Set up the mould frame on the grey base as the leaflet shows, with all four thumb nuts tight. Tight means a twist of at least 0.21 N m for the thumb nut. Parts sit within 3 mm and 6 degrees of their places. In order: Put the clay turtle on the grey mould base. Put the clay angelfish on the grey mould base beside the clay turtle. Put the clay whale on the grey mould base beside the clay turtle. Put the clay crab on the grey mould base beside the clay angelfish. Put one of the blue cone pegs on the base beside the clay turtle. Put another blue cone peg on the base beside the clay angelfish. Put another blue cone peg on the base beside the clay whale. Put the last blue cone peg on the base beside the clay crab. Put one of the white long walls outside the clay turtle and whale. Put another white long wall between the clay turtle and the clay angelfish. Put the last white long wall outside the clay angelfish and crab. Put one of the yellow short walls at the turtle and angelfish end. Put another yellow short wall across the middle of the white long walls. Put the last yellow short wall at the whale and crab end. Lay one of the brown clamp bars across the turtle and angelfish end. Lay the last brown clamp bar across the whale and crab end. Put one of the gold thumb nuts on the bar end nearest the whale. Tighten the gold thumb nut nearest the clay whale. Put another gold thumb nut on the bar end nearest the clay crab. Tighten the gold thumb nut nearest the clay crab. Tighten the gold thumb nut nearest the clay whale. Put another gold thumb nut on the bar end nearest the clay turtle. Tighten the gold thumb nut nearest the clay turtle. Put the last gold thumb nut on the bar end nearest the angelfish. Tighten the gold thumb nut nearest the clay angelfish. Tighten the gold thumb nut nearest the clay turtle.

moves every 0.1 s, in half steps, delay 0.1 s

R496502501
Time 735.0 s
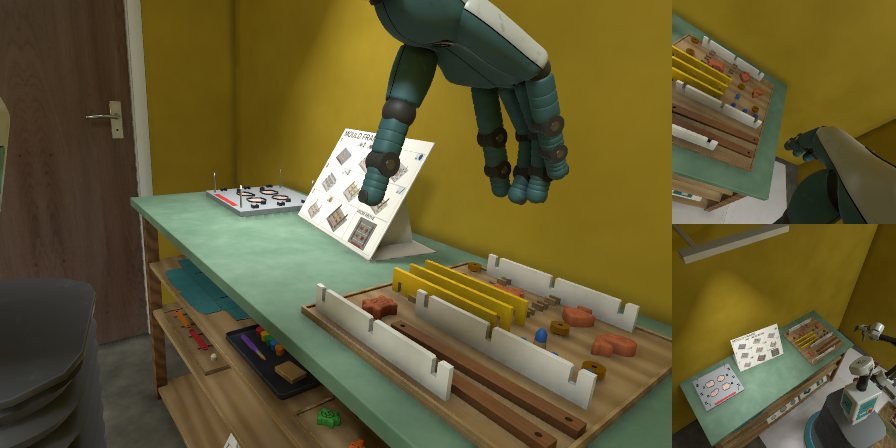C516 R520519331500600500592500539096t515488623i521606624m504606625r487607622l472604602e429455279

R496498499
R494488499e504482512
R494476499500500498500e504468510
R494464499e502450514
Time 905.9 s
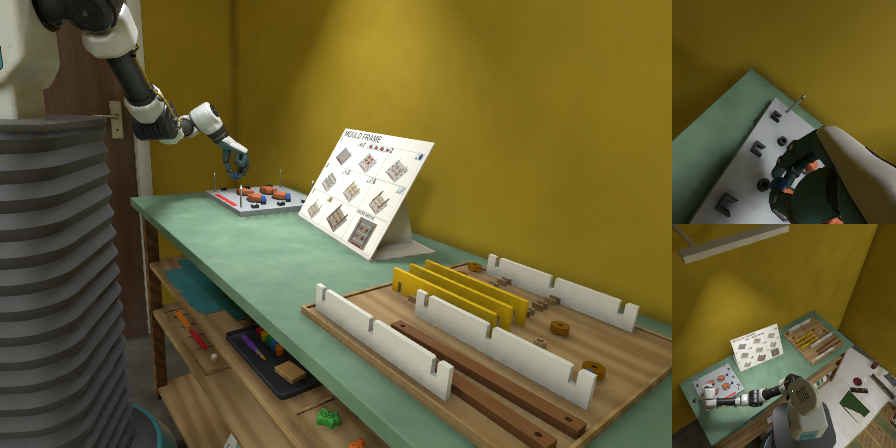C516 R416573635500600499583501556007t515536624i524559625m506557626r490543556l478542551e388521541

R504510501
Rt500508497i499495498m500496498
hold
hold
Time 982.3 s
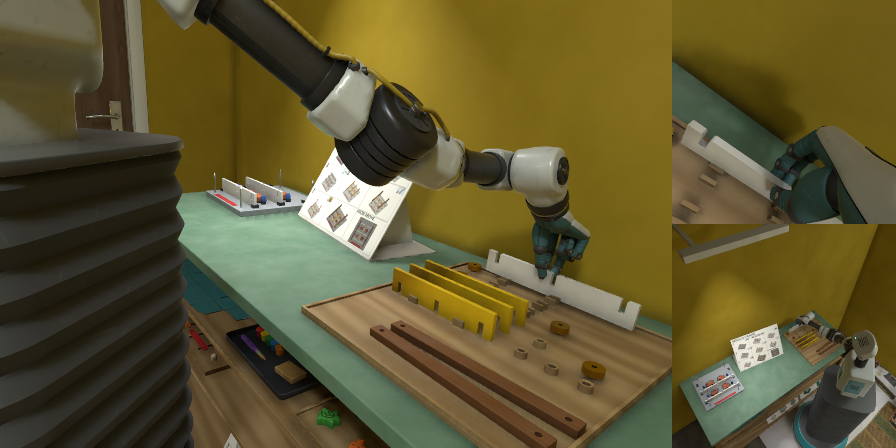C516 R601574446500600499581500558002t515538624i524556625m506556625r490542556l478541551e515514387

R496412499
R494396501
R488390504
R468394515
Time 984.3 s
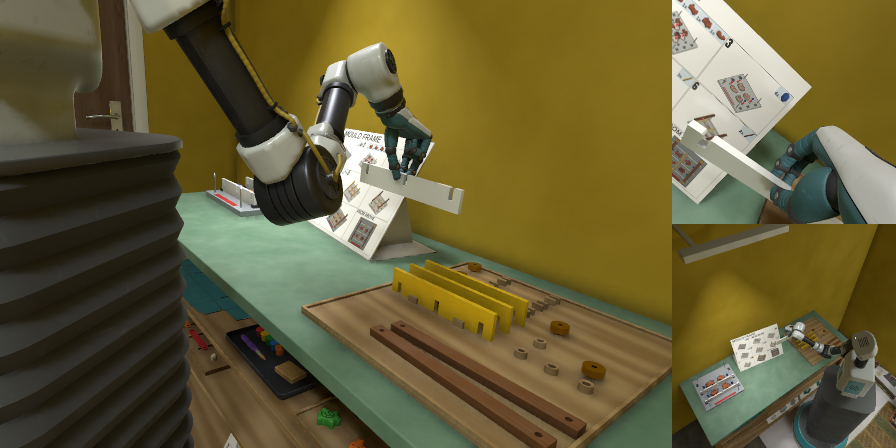C516 R534539478500600500581500558002t515538624i524556625m506556625r490542556l478542551e488534401

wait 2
R498502500
hold
R498504500
hold
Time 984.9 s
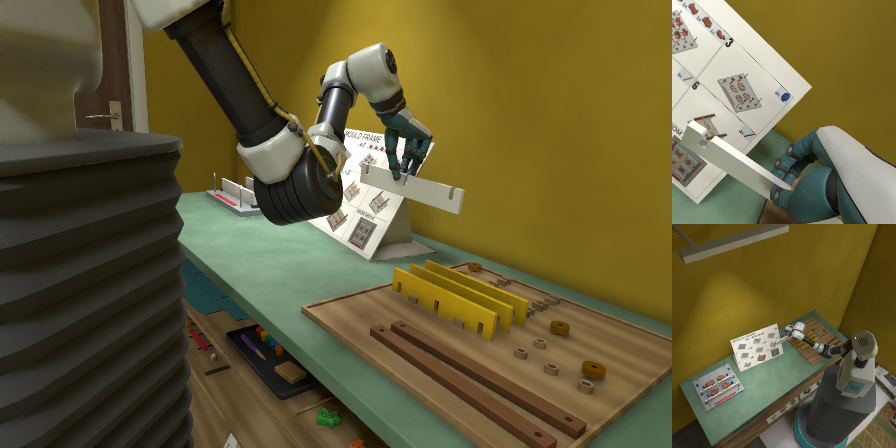C516 R535540478500600500581501558002t515538624i524556625m506556625r490542556l478542551e488534401

hold
hold
Rt503523490i497488495m499487493l501499504
hold
hold
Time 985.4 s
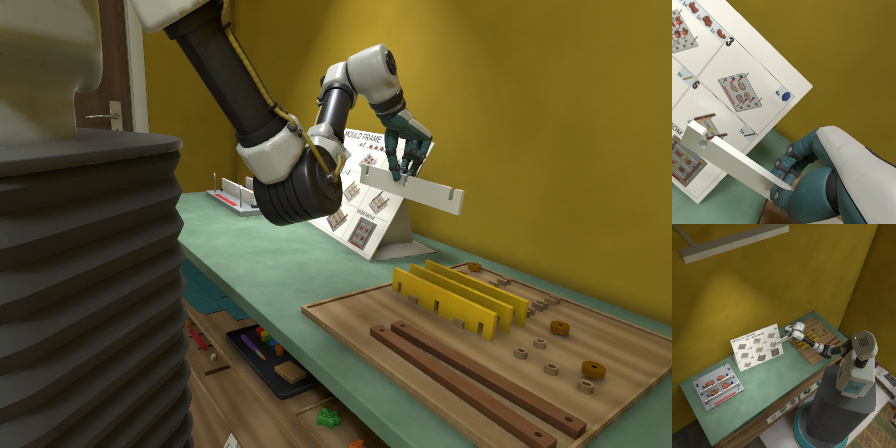C516 R535540478500600500581501558002t515538624i524555625m506556625r490543556l479541554e488534401

Rl501499502
Rl502498502
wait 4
B501501500
B505505502
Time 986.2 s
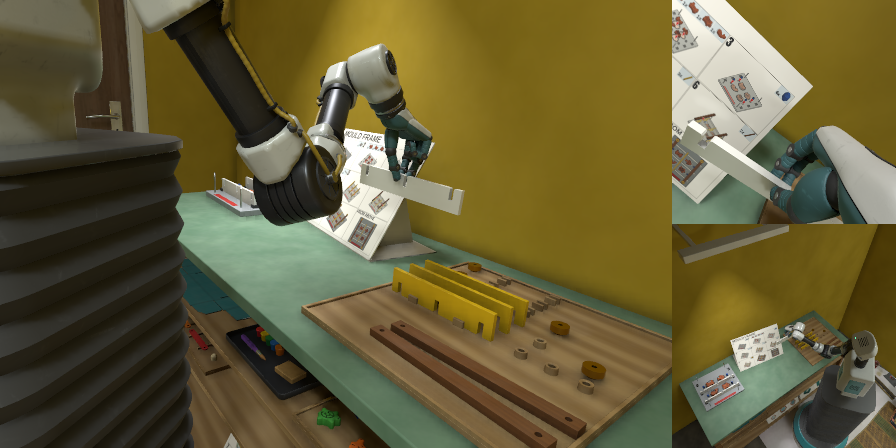C516 R535540478499600500581501558002t515538624i524555625m507556625r490543556l480538556e488534401

B510511504
B515517506
B520523508
B526529510
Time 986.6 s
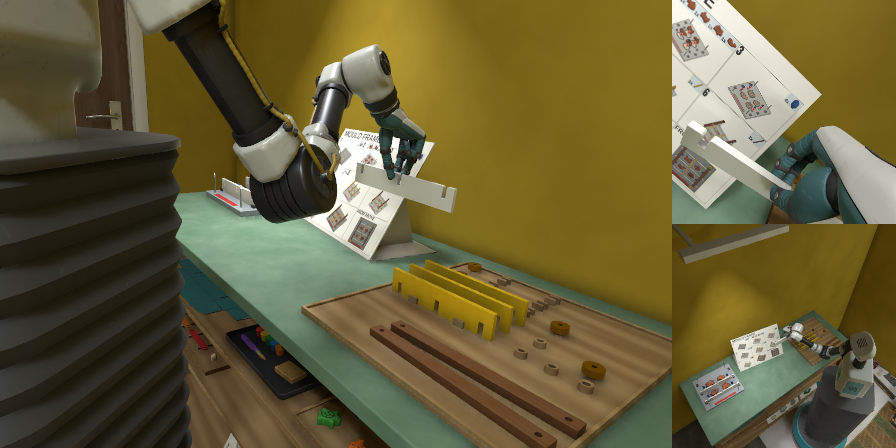C516 R530540485499600500581501559002t515538624i524555625m507556625r490543556l480538556e483534409

B530534511
B534539513
B538543515
B542547516
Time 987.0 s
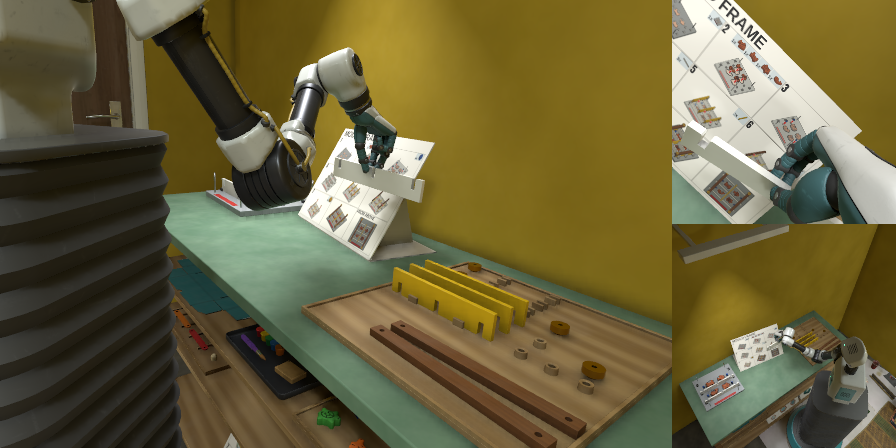C516 R516540505499600500578501562002t515538624i524555625m507556625r490543556l480538556e471534430

B544550517
B546553518
B548554519
B549556519
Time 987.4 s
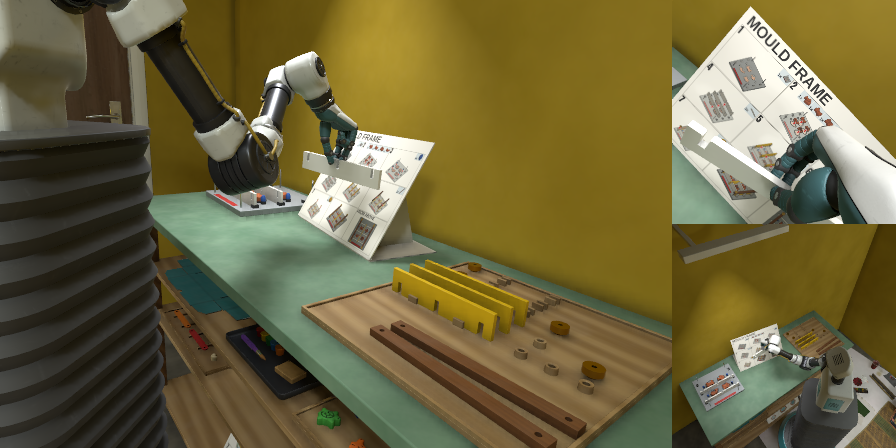C516 R494540534500600500575501566002t515538624i524555625m507556625r490543556l480538556e453534457

B549557519
B550557519
B550556519
B548555519
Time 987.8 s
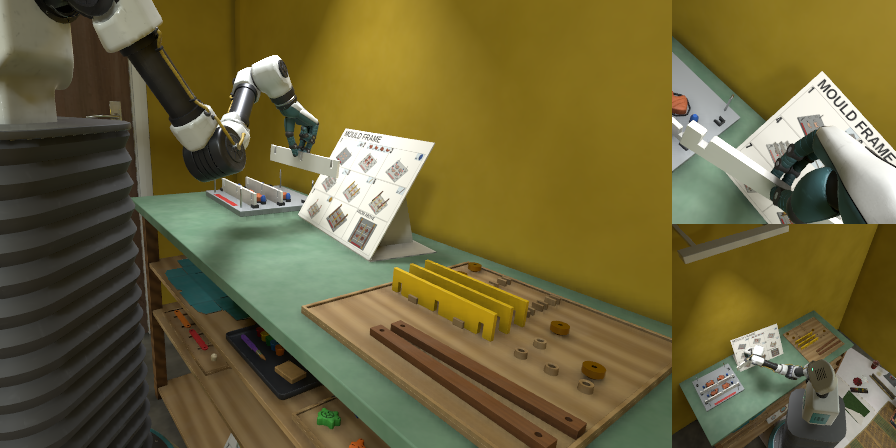C516 R469540565500600499572501570002t515538624i524555625m507556625r490543556l480538556e433534485

B546554518
B544550517
B541546516
B538542515
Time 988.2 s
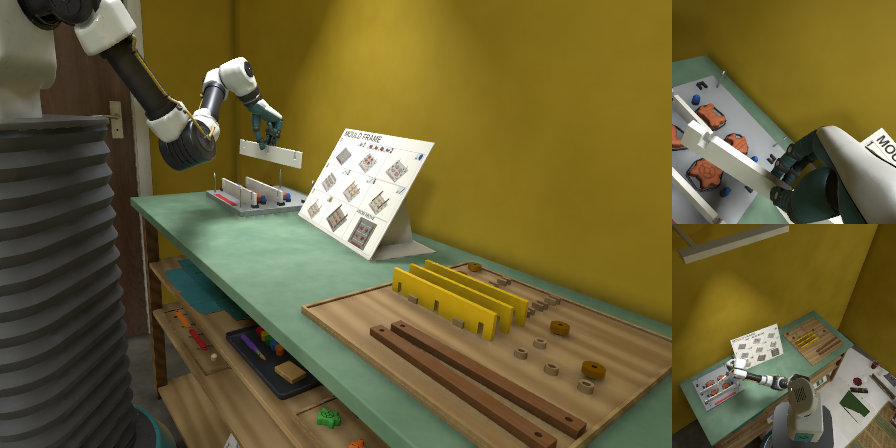C516 R441540595500600499567500574002t515538624i524555625m507556625r490543556l480538556e414534508

B534538513
B530534512
B525529510
B520523508
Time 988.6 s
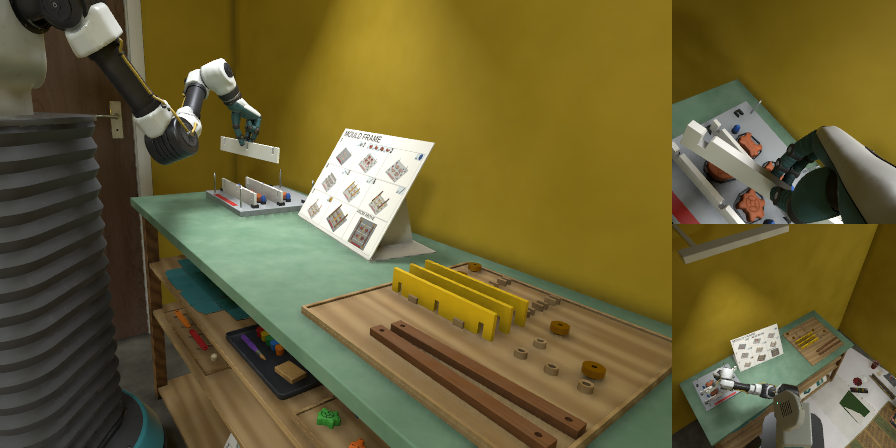C516 R424540611500600499565501576002t515538624i524555625m507556625r490543556l480538556e400534524

B515517505
B510511504
hold
hold
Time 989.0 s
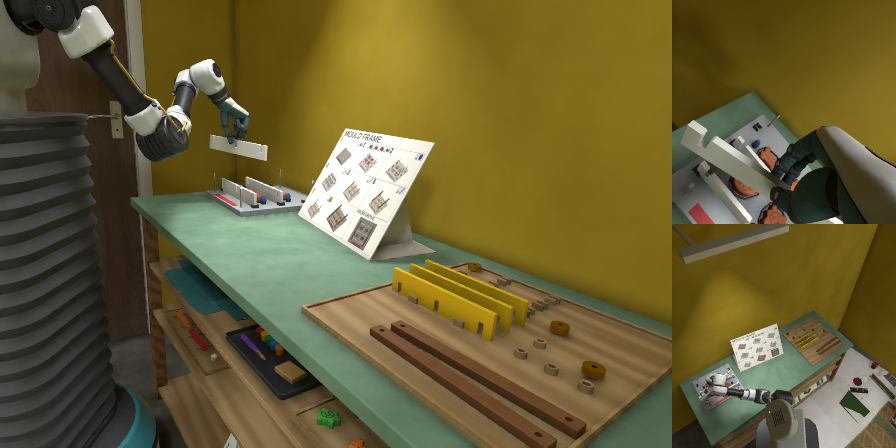C516 R417540619500600499564501577002t515538624i524555625m507556625r490543556l480538556e394534530

hold
hold
hold
hold
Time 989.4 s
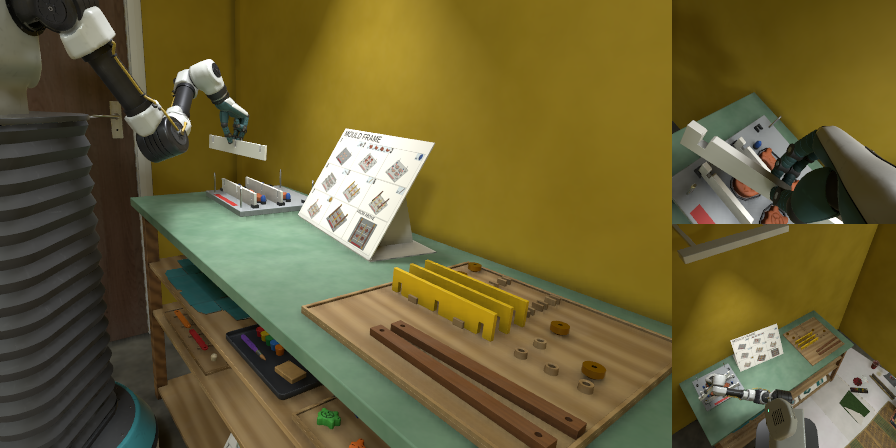C516 R417540618500600499564501577002t515538624i524555625m507556625r490543556l480538556e394534530

hold
hold
R530500509500506500500
R557500525500512500500
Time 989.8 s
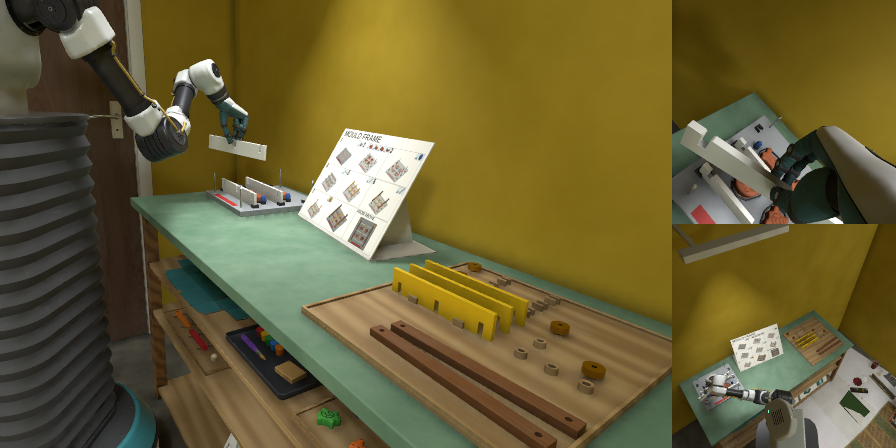C516 R417540618500600499564501577002t515538624i524555625m507556625r490543556l480538556e395533530

R586500543500518500500
R599502549502520500500
R608506551502522500500
R608516551502522500500
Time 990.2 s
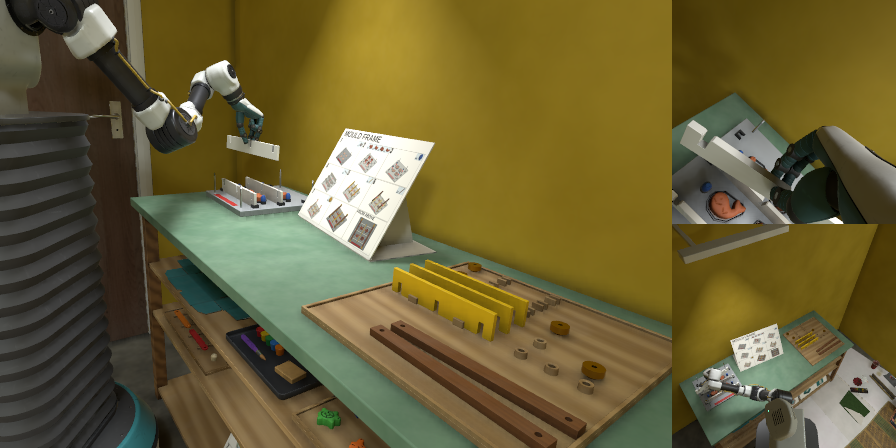C516 R434540627500600499573501568002t515538624i524555625m507556625r490543556l480538556e400525540

R597540547502520500500
R583566539502518498500
R559592525502512498500
R535604515502508498500
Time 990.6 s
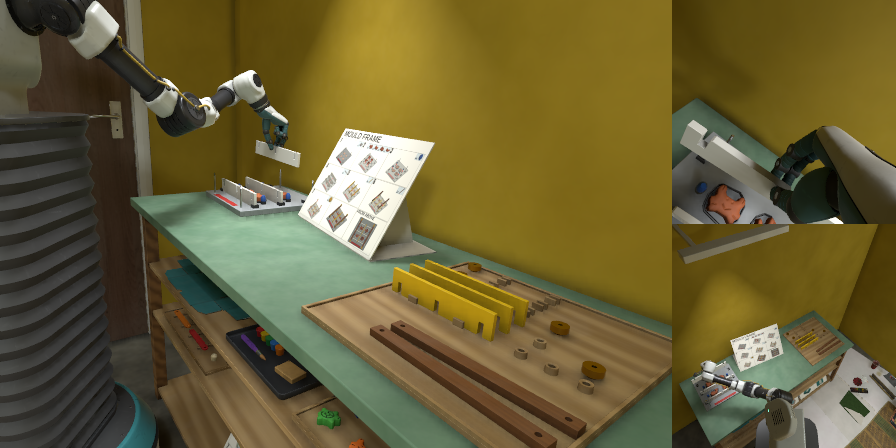C516 R453552637499600500582501558002t515538624i524555625m507556625r490543556l480538556e400517550

R515596506
R504576501
R502542498
hold
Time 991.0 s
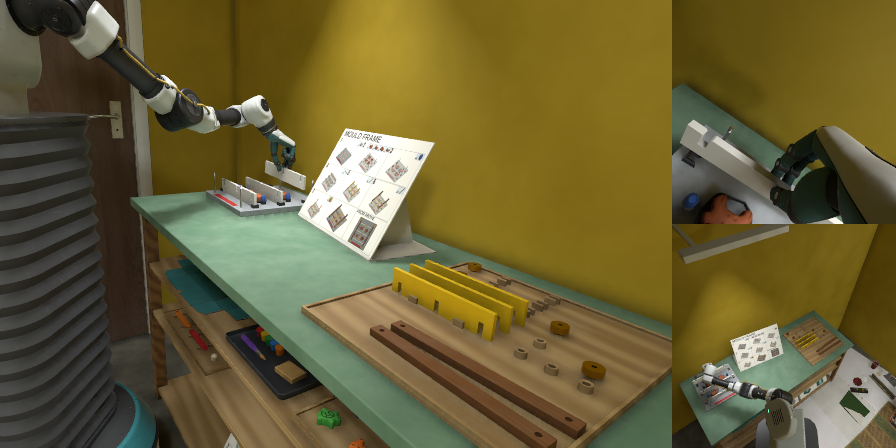C516 R455566638500600500583500556002t515538624i524555625m507556625r490543556l480538556e397517552

hold
hold
hold
R499500496
R503506493500502498500
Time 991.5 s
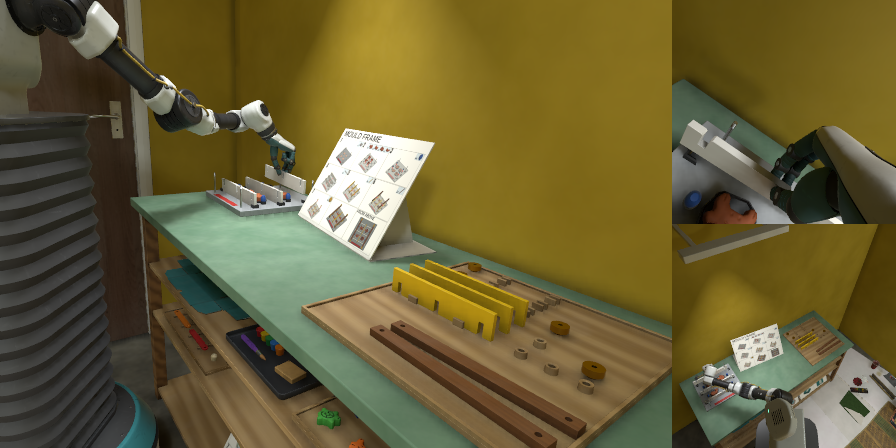C516 R455567638500600500583500556002t515538624i524555625m507556625r490543556l480538556e397517552

R508514487497504494500
R512522484497504492500
R510524488497502492500
R507520491
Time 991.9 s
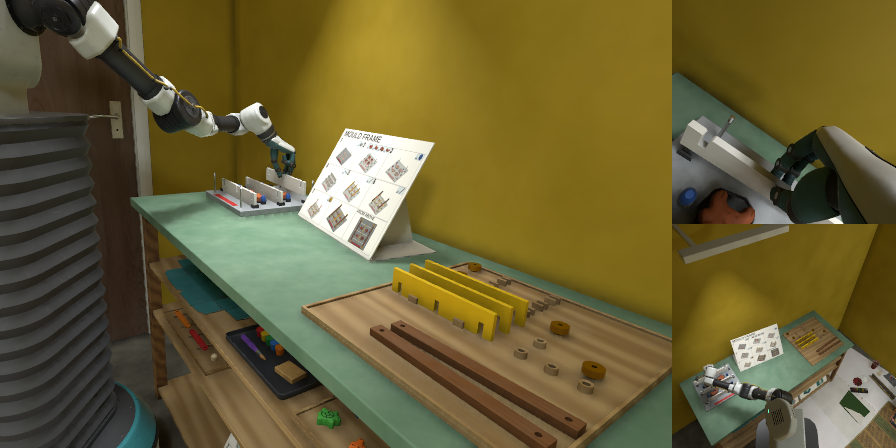C516 R456570636504600499584498555002t515538624i524555625m507556625r490543556l480538556e396518552

hold
hold
hold
R501500496
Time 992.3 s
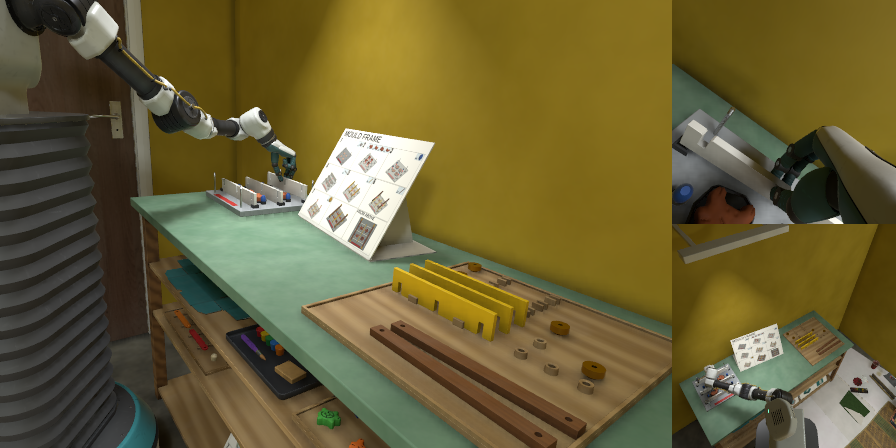C516 R457572636505600498584497555002t515538624i524555625m507556625r490543556l480538556e396518552

hold
hold
R503500495
hold
R503498495
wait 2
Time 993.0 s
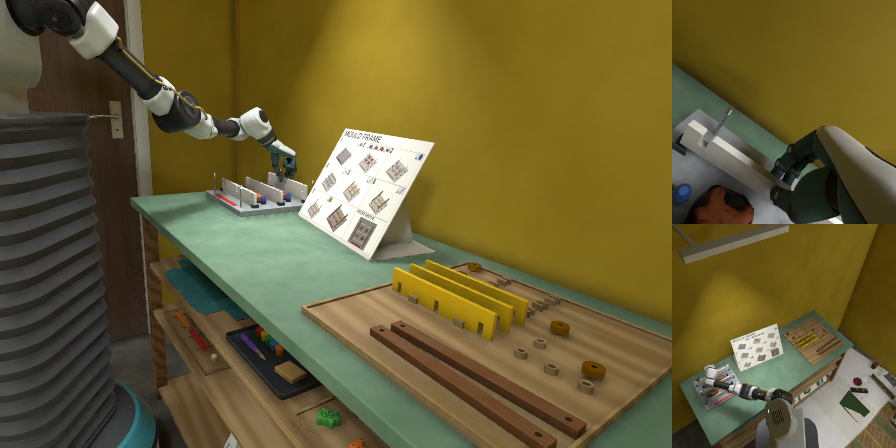C516 R457572636505600498584497555002t515538624i524555625m507556625r490543556l480538556e396518552

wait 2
R500502498502502500500
R500506498
R499510496
R501510496
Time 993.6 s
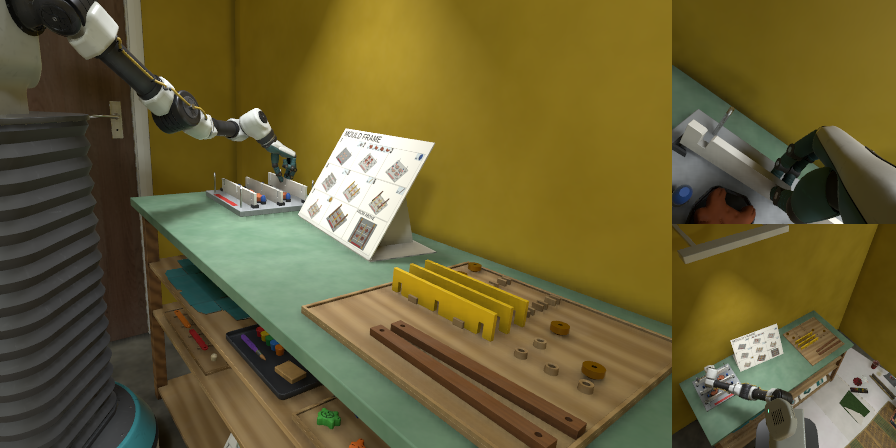C516 R457573636505600499584496554002t515538624i524555625m507556625r490543556l480538556e396518552

R501512496
R501512496
R499512496
hold
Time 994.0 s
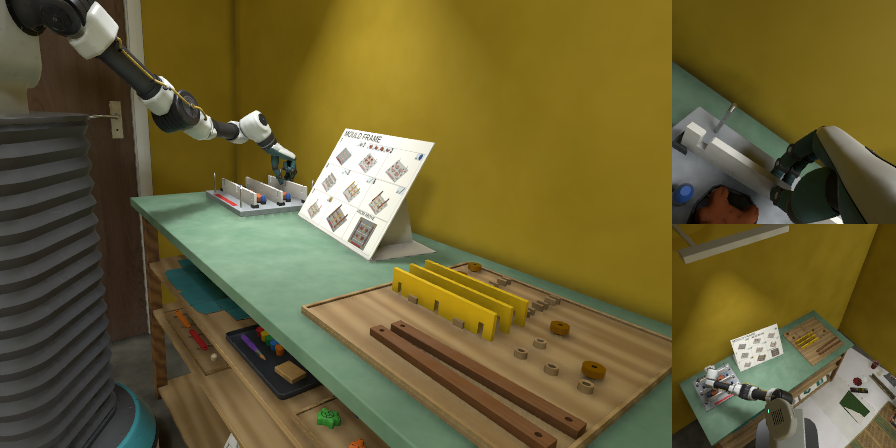C516 R457575636505600499584496554002t515538624i524555625m507556625r490543556l480538556e395517552

hold
hold
R501502496
hold
hold
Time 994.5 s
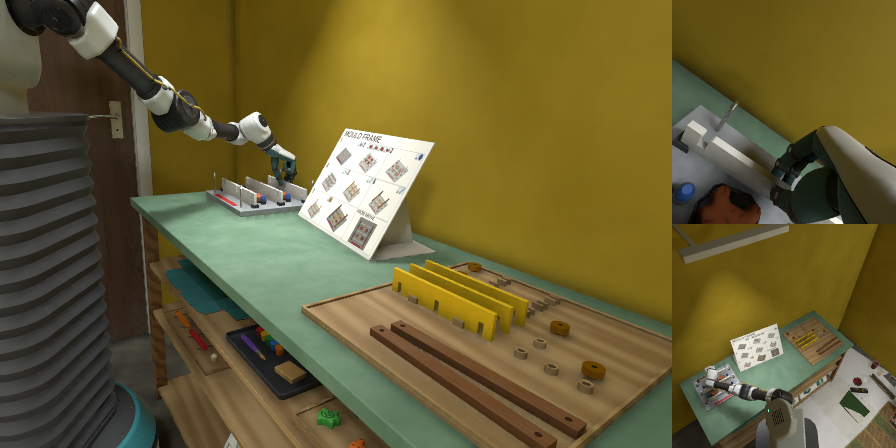C516 R457576636505600499584496554002t515538624i524555625m507556625r490543556l480538556e395517553

Rt501512496i499494498m499493497l500499501
Rt501500500i500499500m500499500l500500501
Rt500498500i500502500m500502500l500501500
Rt500496500i500504500m500504500l500501499
Rt500495500i500506500m500506500r500499502l500500501
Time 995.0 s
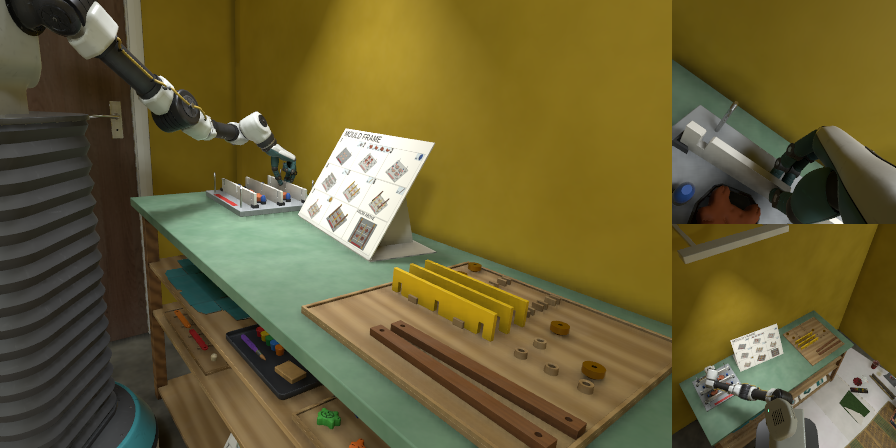C516 R457576636505600499584496554009t515534624i525558625m506559625r490543556l479539556e395517553

Rt500495500i499506500m500505500r500497503
Rt500497500i499503500r500498506
Rr500499504l500500501
R501488496r500500503l500500501
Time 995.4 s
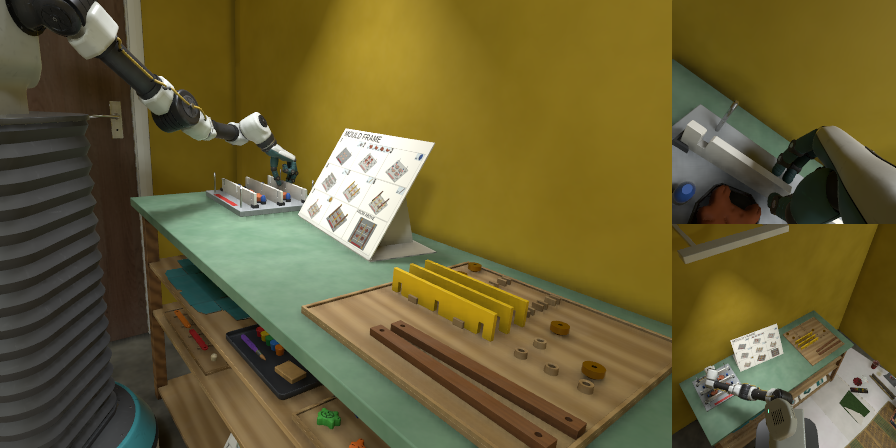C516 R457576636505600499584496554017t515531624i524563625m506563625r490540561l479538558e395517553

R501466496r500500502l500500501
R499438494r500500502l501501501
R495418493r500500502
R476418488502496502500r500500502
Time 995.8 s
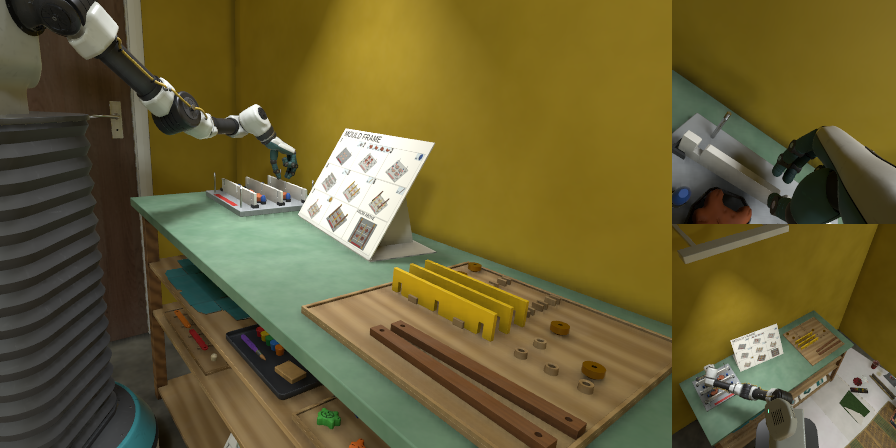C516 R456563635505600499584496554017t515531624i524563625m506563625r490540564l479539559e397519549

R446436478500490502500r500500502l500500501
R418460469500484502500r500500502
R405478467500482502500
R401492465500480502500
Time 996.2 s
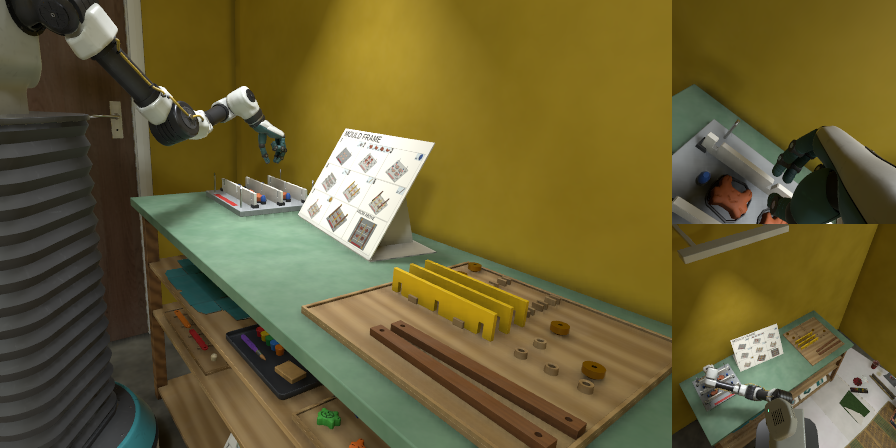C516 R439555630505600501578496562017t515531624i524563625m506563625r490540566l479539560e396527540

R401500465499480504500
R401502463499480504500
R403502465499482504500
R414504469498484502500
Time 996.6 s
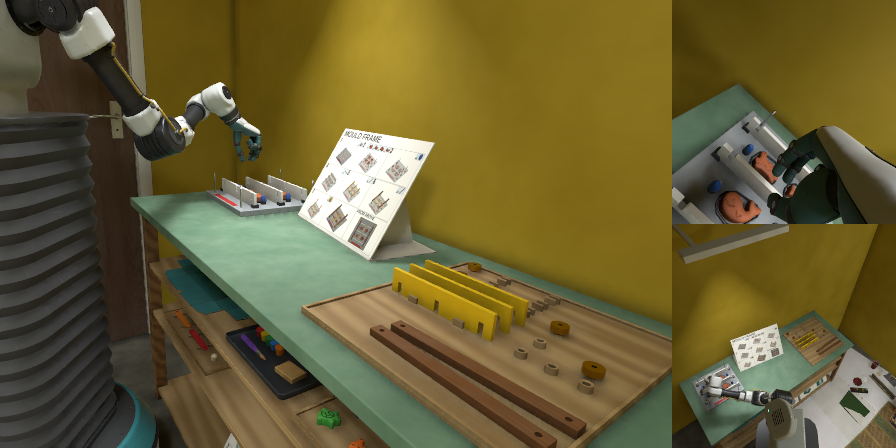C516 R422555624504600501570497571017t515531624i524563625m506563625r490540566l479539560e389536531

R431502477500486502500
R457502483
R482502491500496502500
hold
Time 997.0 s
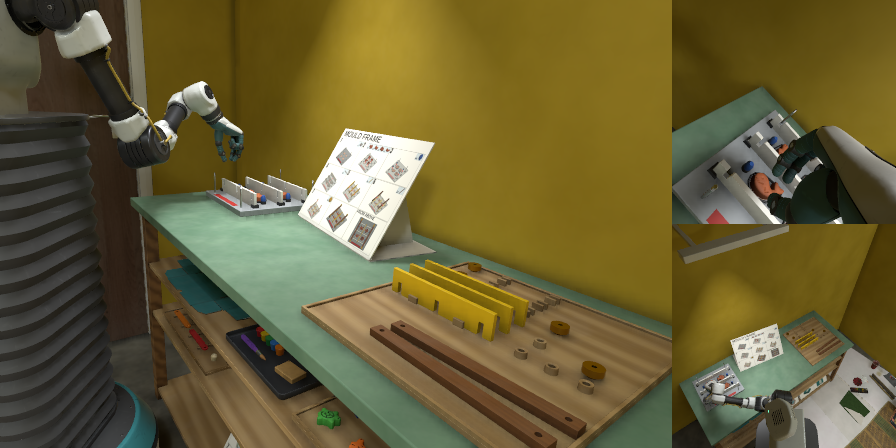C516 R412555621503600501565497576017t515531624i524563625m506563625r490540566l479539560e383539528

hold
hold
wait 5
B499499499
B497496495
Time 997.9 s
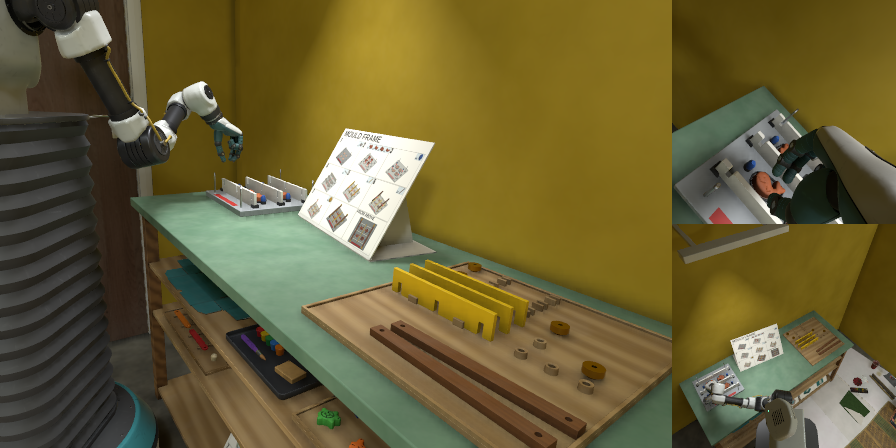C516 R412555621502600501565498576017t515531624i524563625m506563625r490540566l479539560e383539528

B493491490
R506502497 B489486485
B486481480
B483477475
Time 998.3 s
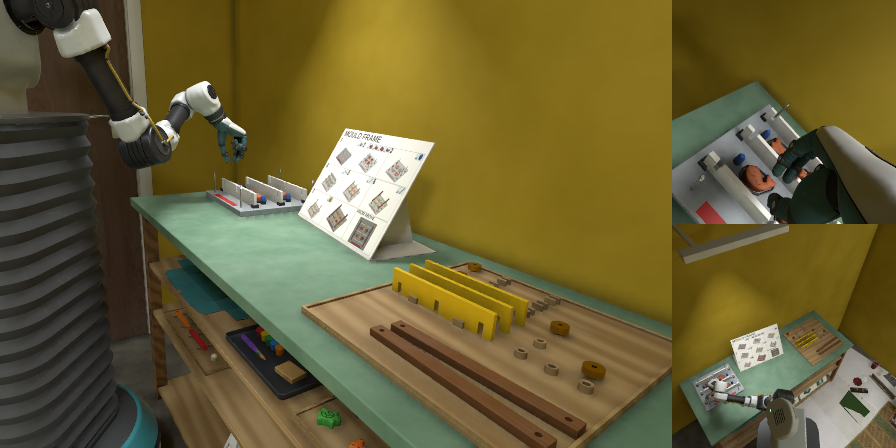C516 R422555612503600501569498573017t515531624i524563625m506563625r490540566l479539560e390539520

B480474471
B476470467
R499500496500500500500 B474467463
B472465460
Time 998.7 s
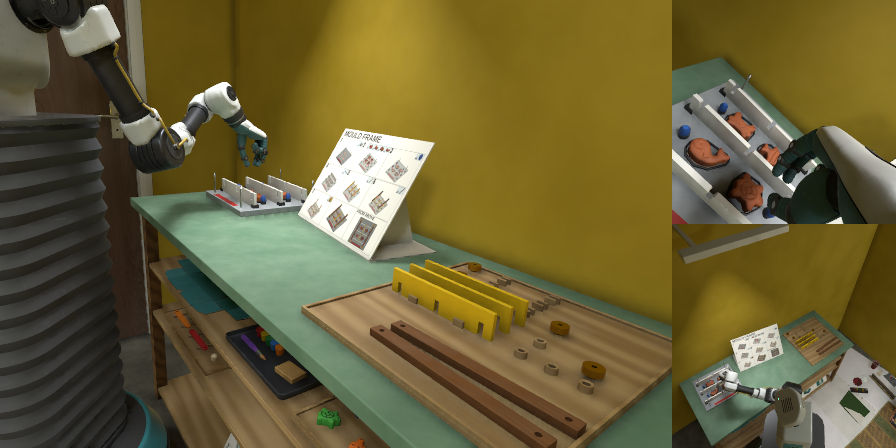C516 R441555595503600500574498567017t515531624i524563625m506563625r490540566l479539560e404539503

R504502497 B470463457
B469462456
B468461455
B467460455
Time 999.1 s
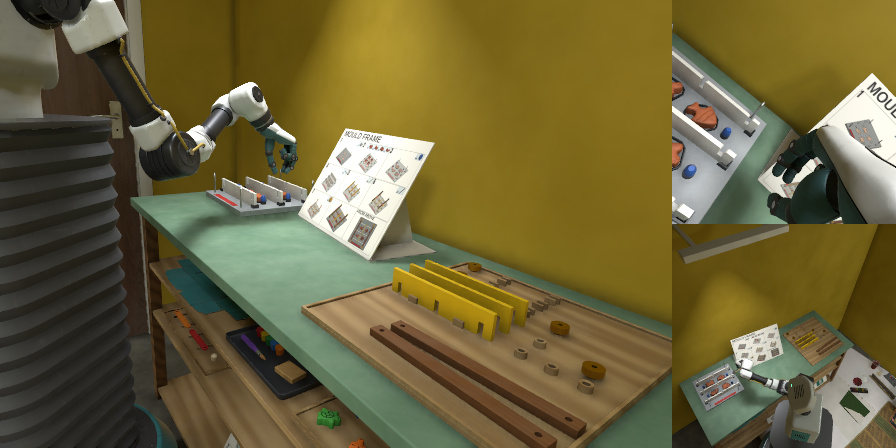C516 R468555566503600500582498557017t515531624i524563625m506563625r490540566l479539560e419539479

B468460456
B469461456
B471463458
B473466461
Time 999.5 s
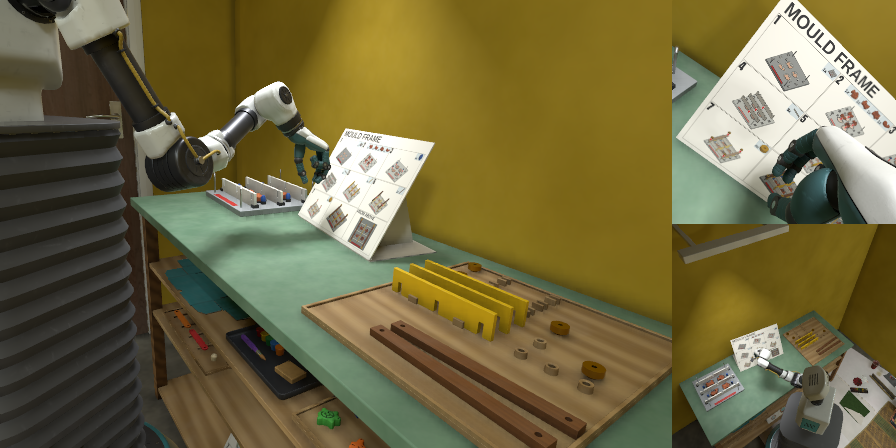C516 R491555532502600500588498547017t515531624i524563625m506563625r490540566l479539560e431539454

B474467465
B477472469
B481477473
B485481477
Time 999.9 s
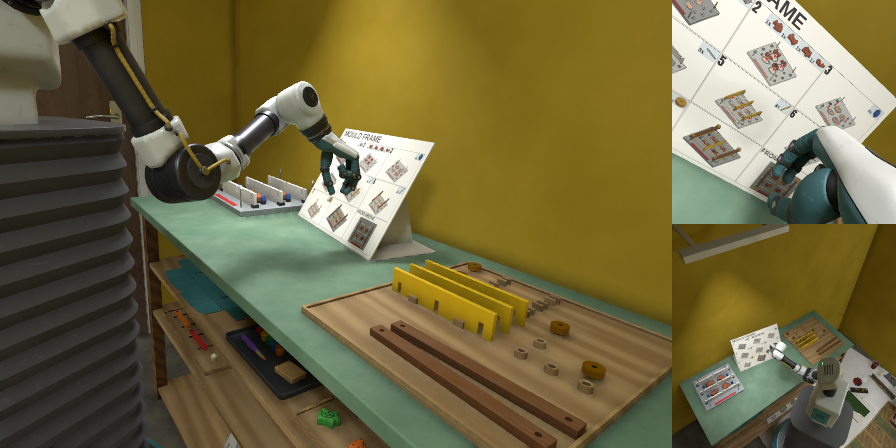C516 R506555504502600500593498538017t515531624i524563625m506563625r490540566l479539560e437539434

B488485483
B492489488
B495494493
hold
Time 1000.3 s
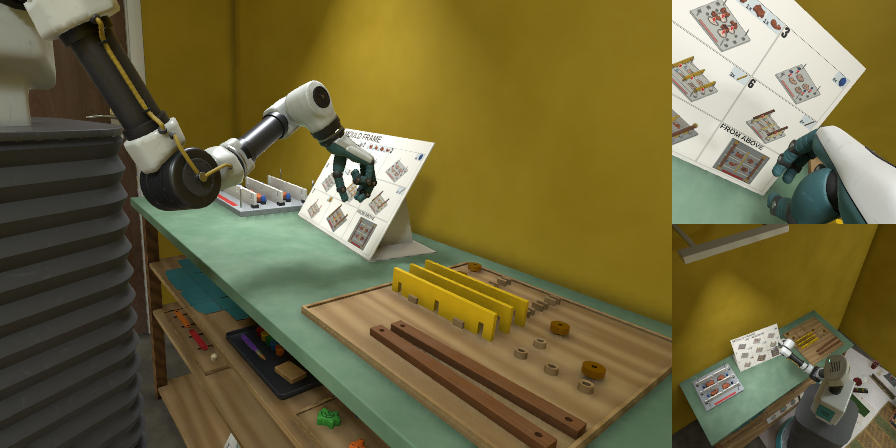C516 R512555490502600500594498533017t515531624i524563625m506563625r490540566l479539560e440539426

hold
hold
hold
hold
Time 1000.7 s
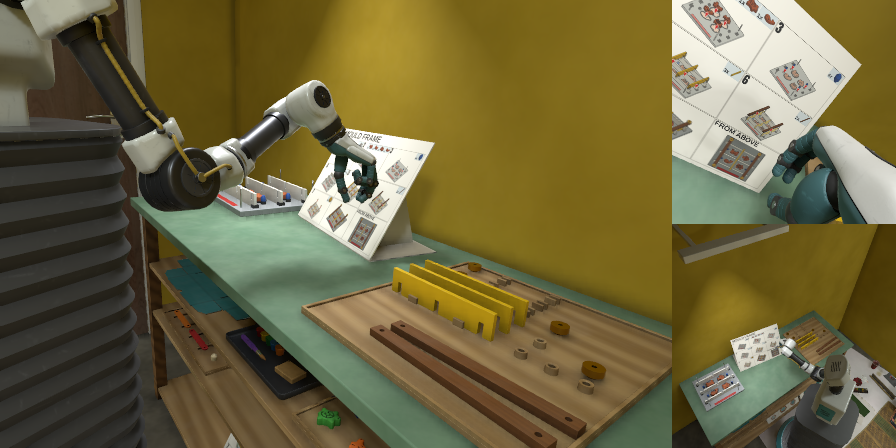C516 R512555490502600499594498533017t515531624i524563625m506563625r490540566l479539560e440539425

hold
hold
R517500481500496500500i500501500
R538500461500492500500
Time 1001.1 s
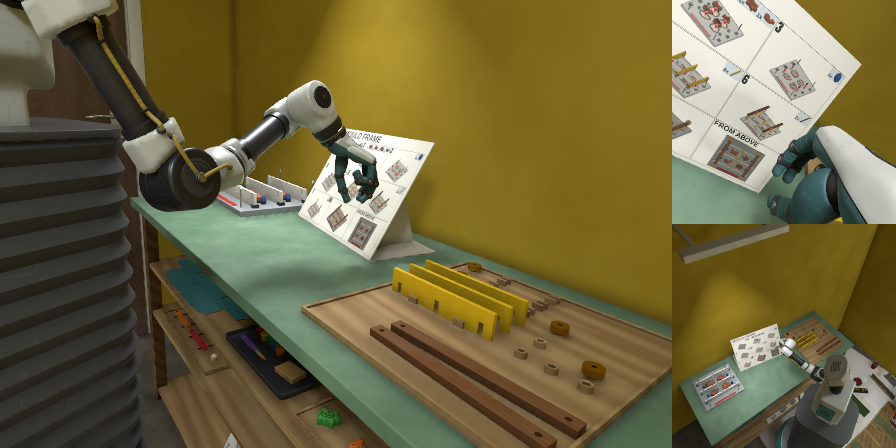C516 R514555488502600499594498535017t515531624i524563625m506563625r490540566l479539560e441539424

R559500438500490500500
R569502428500488502500
R575500423500486502500
R577500423500486502500
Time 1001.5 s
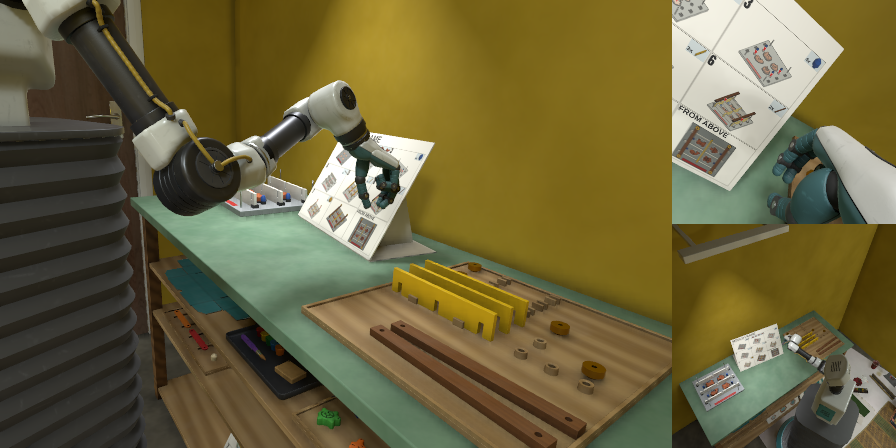C516 R526555475501600499591499542017t515531624i524563625m506563625r490540566l479539560e455532406

R577500423502486500500
R577500423502486500500
R576500421500486500500
R576502421500486502500
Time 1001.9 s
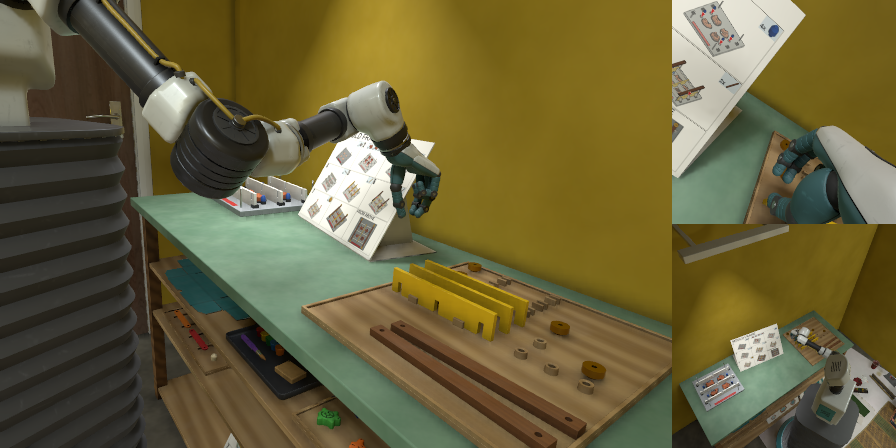C516 R544555458501600500586500551017t515531624i524563625m506563625r490540566l479539560e466518388

R577514423500486502500
R573528427500488500500
R559552440500490500500
R545570452500492500500
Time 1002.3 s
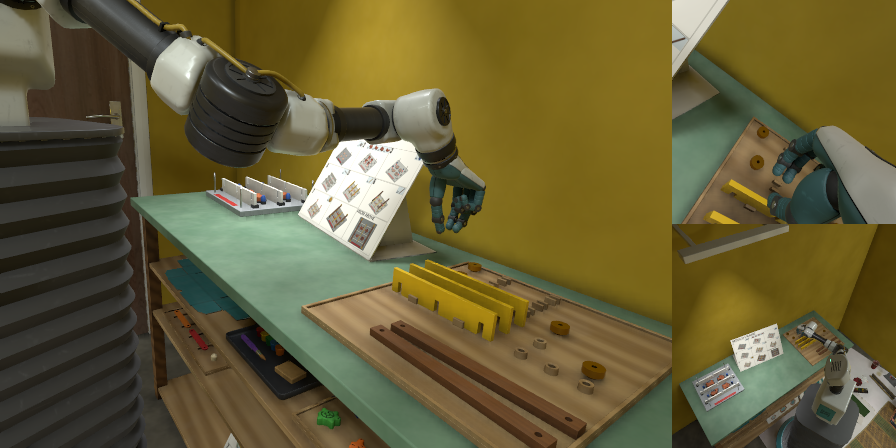C516 R557560445500600500582500558017t515531624i524563625m506563625r490540566l479539560e471510384

R526574473
R511562490500498498500
R500536500
R496516501
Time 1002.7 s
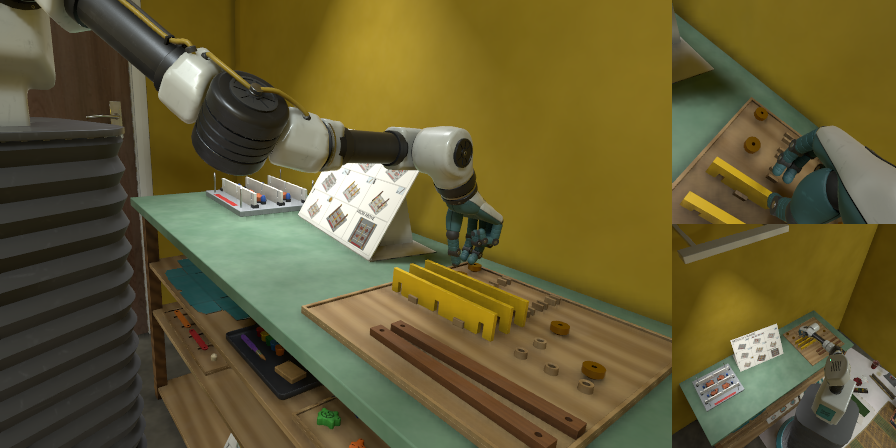C516 R560573442499600500580500560017t515531624i524563625m506563625r490540566l479539560e470514391

hold
hold
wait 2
R496500503
hold
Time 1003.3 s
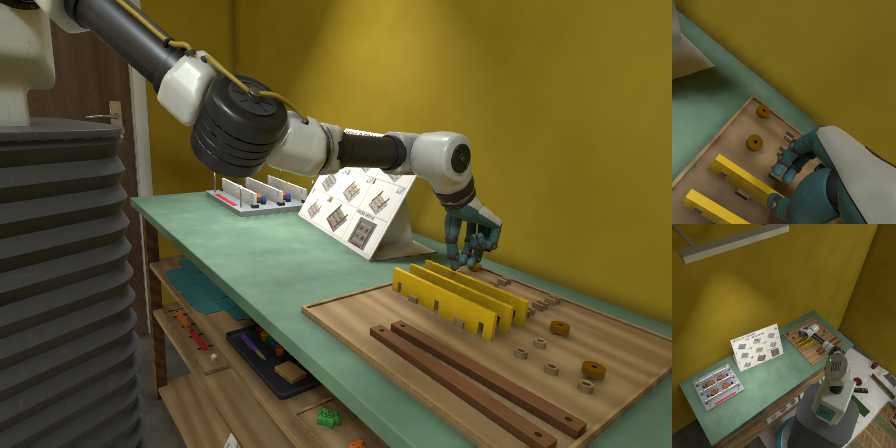C516 R560573442500600500580500560017t515531624i524563625m506563625r490540566l479539560e470515391

hold
hold
R497514496
R496528490
R497532492
